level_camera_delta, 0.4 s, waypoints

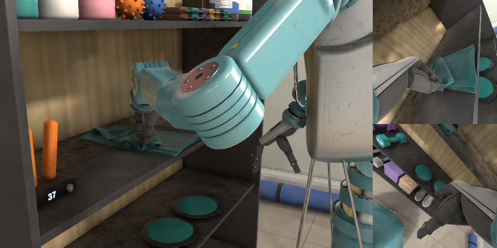R 249 393 1011, 15 99 -8, -87 17 46, 96, tips 15 -12 123, 21 106 124, 4 106 125. L -99 265 893, -8 97 25, 28 26 -92, 0, tips 15 -39 125, 22 -50 126, 4 -44 124. Camera 1001, 0 25 97, 100 0 0

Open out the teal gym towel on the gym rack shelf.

R500500500500500501500 L500474506504500501500t505457475i496528484m501510493
